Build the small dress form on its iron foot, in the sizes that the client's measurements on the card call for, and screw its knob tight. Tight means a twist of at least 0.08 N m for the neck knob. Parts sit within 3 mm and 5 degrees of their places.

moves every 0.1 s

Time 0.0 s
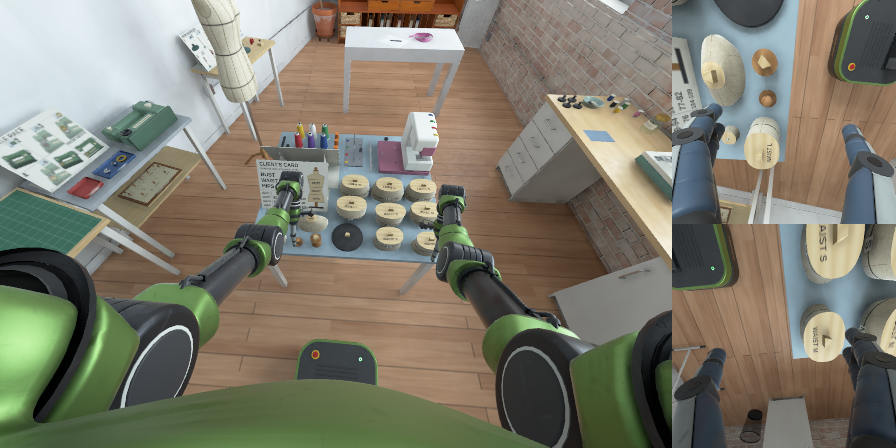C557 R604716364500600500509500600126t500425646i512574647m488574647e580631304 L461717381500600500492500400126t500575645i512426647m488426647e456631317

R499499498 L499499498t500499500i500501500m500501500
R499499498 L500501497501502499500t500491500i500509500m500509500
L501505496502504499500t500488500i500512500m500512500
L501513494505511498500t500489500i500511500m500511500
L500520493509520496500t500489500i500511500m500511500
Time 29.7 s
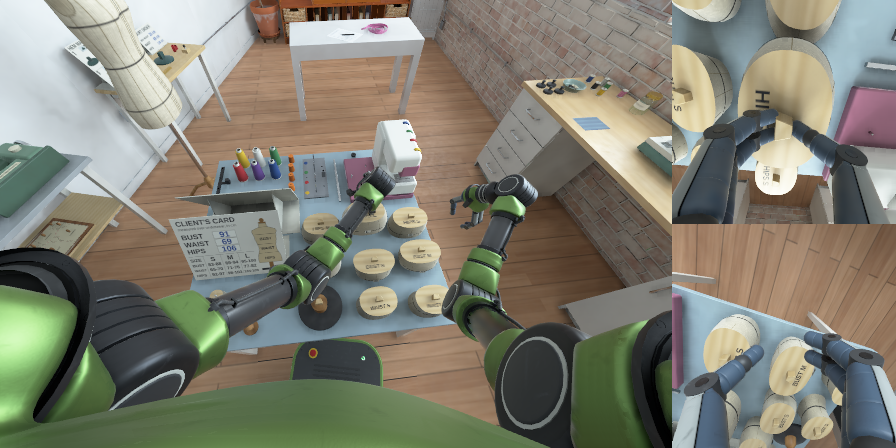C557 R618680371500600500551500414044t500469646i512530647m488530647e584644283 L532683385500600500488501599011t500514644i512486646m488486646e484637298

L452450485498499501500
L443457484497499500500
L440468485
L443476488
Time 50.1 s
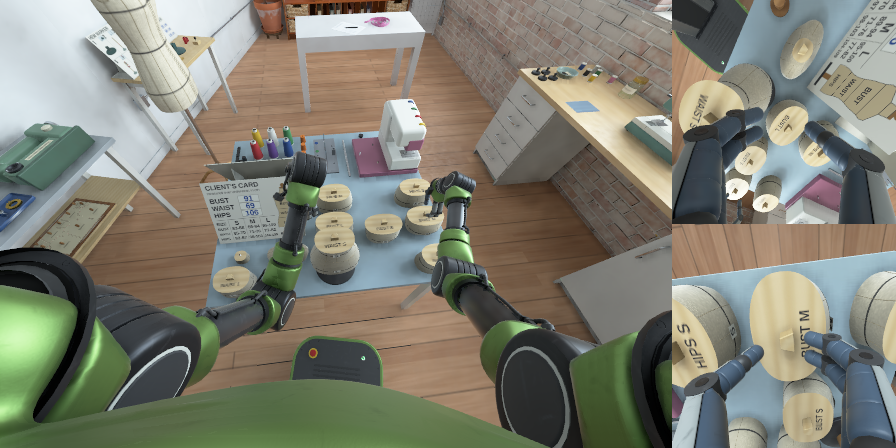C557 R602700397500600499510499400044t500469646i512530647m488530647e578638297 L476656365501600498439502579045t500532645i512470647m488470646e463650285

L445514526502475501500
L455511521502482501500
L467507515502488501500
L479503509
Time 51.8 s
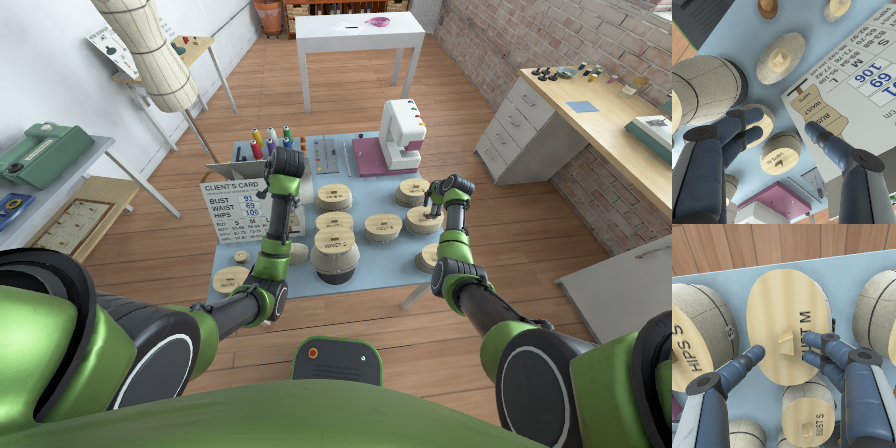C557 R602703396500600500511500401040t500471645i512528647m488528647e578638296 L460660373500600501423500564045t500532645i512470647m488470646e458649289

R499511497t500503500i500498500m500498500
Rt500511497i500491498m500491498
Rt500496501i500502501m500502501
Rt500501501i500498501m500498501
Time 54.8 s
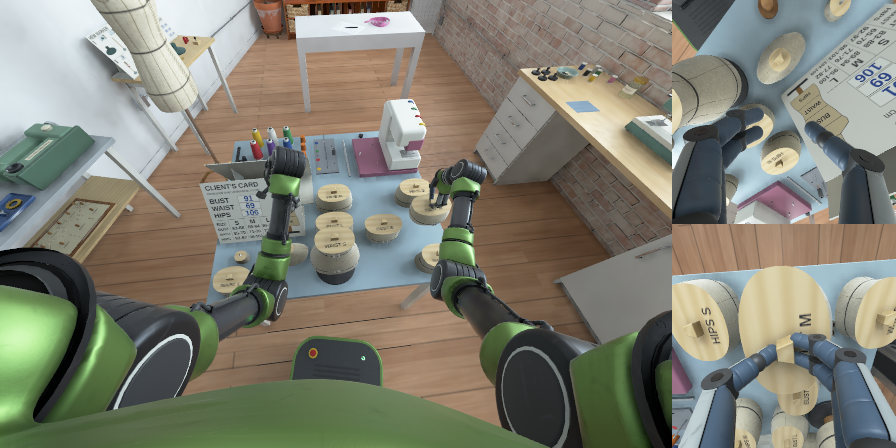C557 R601683395500600500515500401012t500487644i512515646m488515646e577639295 L460660373500600501423500564045t500532645i512470647m488470646e458649289

R484434486498493500500
R481434484498492500500
R479435482498492500500
R478435481498492500500
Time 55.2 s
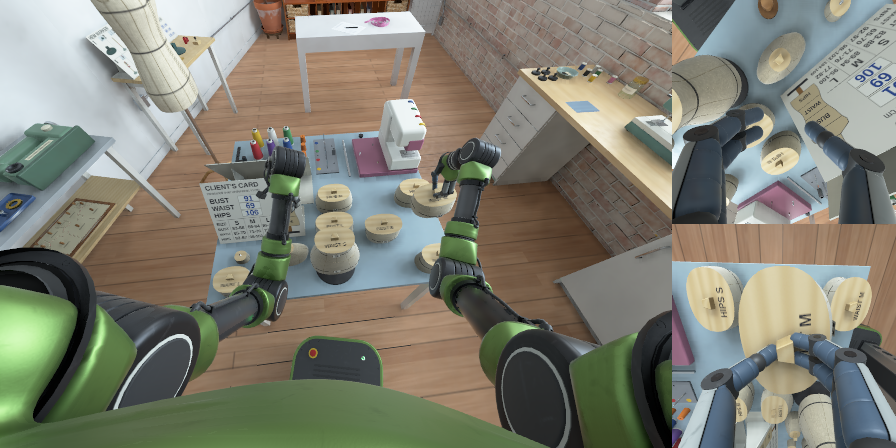C557 R595661390501600499524499403012t500487644i512515646m488515646e576638297 L460660373500600501423500564045t500532645i512470647m488470646e458649289

R479436481498493500500
R481440482498494500500
R484447484498496500500
R488459487498497500500
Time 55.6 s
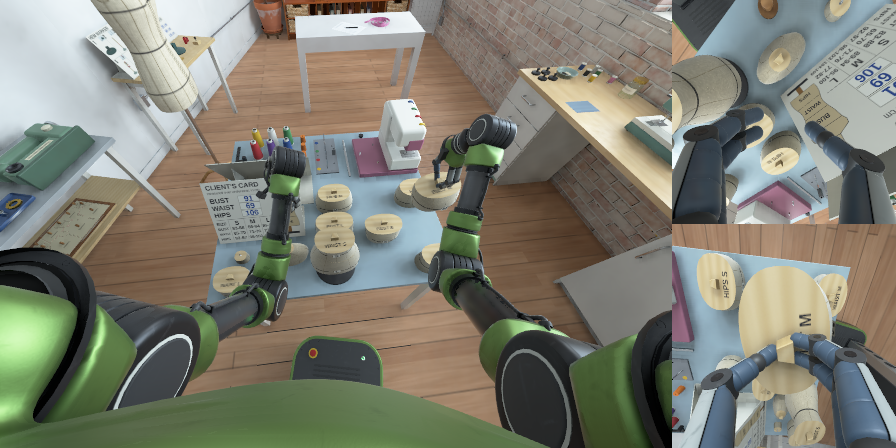C557 R589642384501600497531497405012t500487644i512515646m488515646e576635300 L460660373500600501423500564045t500532645i512470647m488470646e458649289

R491472491
R494485494
hold
Rt500523488m500477489
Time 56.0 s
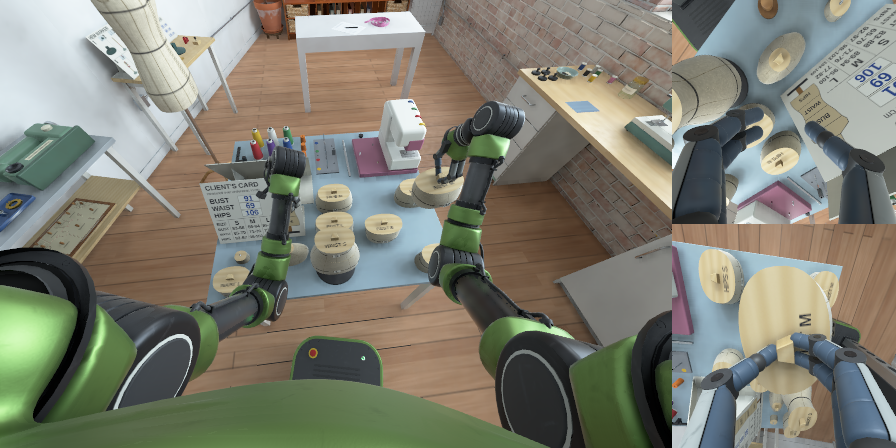C557 R587635382501600496532496405012t500487644i512515646m488515646e575634303 L460660373500600501423500564045t500532645i512470647m488470646e458649289

hold
hold
B499502499
B496507497
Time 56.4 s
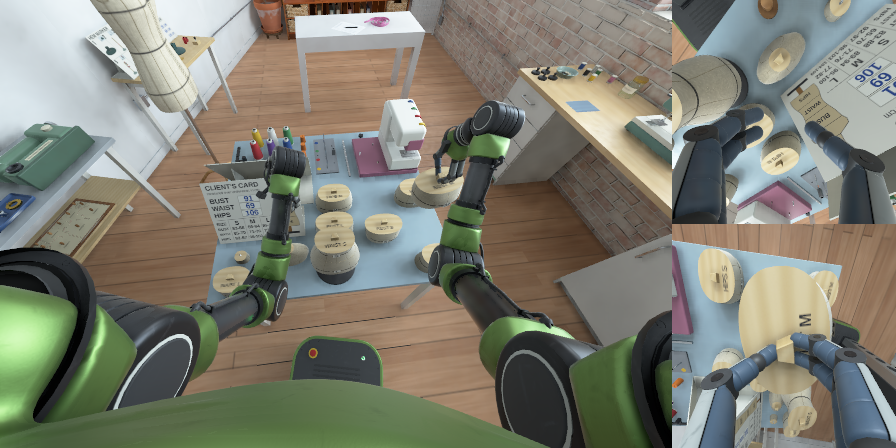C557 R587635382501600496532496405012t500487644i512515646m488515646e575634303 L460660373500600500423500564045t500532645i512470647m488470646e458649289

B493514493
B489522490
R496496497 B485530487
B482537484
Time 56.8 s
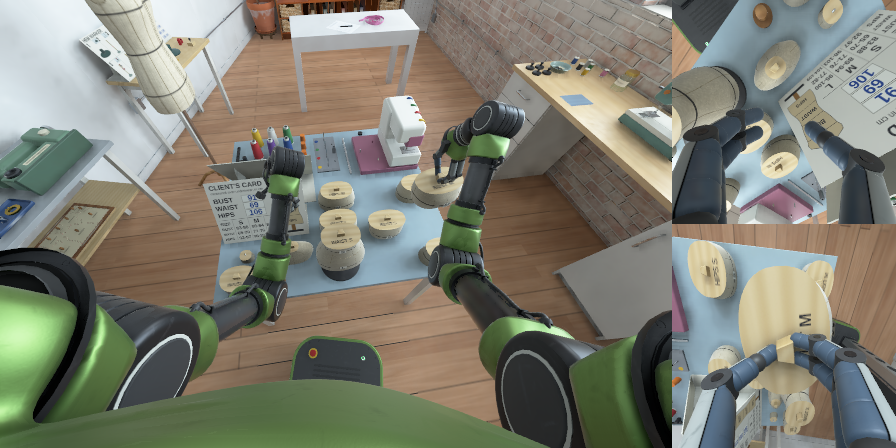C557 R586635381501600496532496405012t500487644i512515646m488515646e576634303 L459659373500600501423500564045t500532645i512470647m488470646e458649289

B480544480
B477549478
B475553476
B473557474
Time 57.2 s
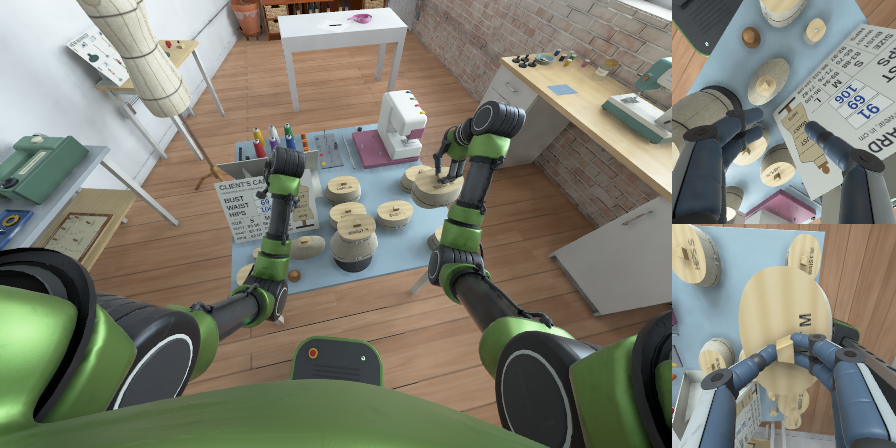C557 R587635382501600496532496405012t500487644i512515646m488515646e577634305 L460660373500600501423500564045t500532645i512470647m488470646e460649290

B472560472
B470562472
B470563471
B470563471
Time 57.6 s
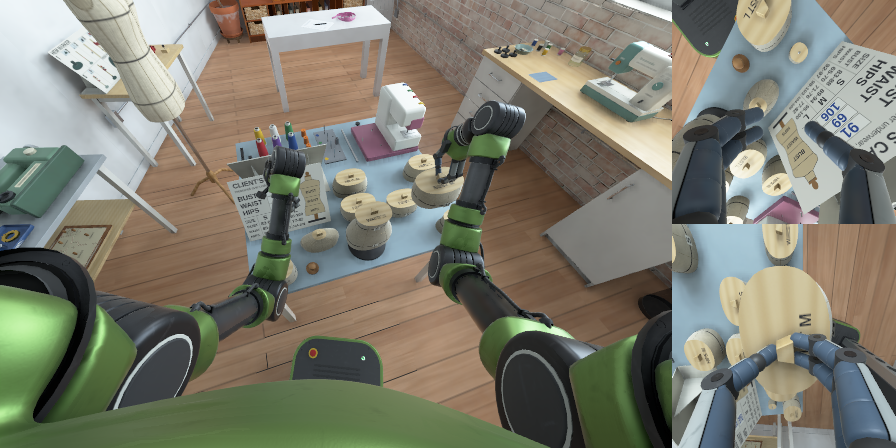C557 R587635382501600496532496405012t500487644i512515646m488515646e578634305 L460659373500600501423500564045t500532645i512470647m488470646e461649290

B471562472
Rt500523489i500477489 B472561473
B473558474
B474553475
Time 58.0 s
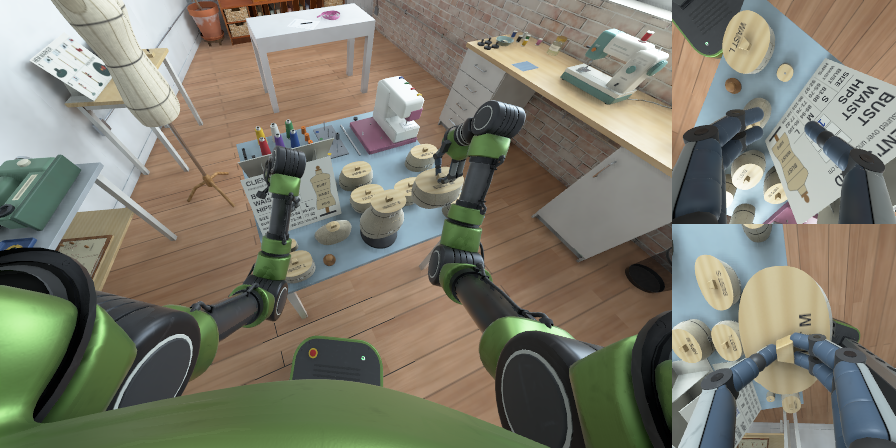C557 R587635382501600496532496405012t500486644i512515646m488515646e578634305 L460660373500600501423500564045t500532645i512470647m488470646e461649290

B477548478
B479544480
B482538483
B485530486
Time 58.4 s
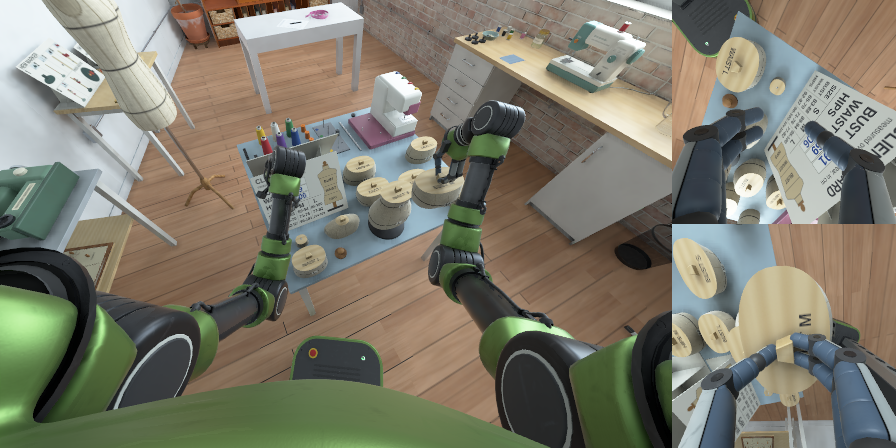C557 R587635382501600496532496405012t500486644i512515646m488515646e578634304 L460660373500600501423500564045t500532645i512470647m488470646e460649290

B489523490
B492516493
B496508496
hold
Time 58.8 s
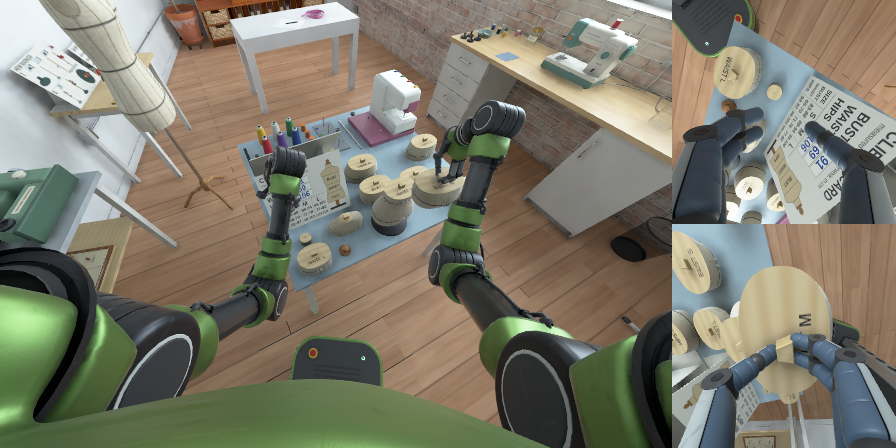C557 R587635382501600496532496405012t500486644i512515646m488515646e577633303 L460660373501600501423500564045t500532645i512470647m488470646e459649290

hold
hold
hold
hold
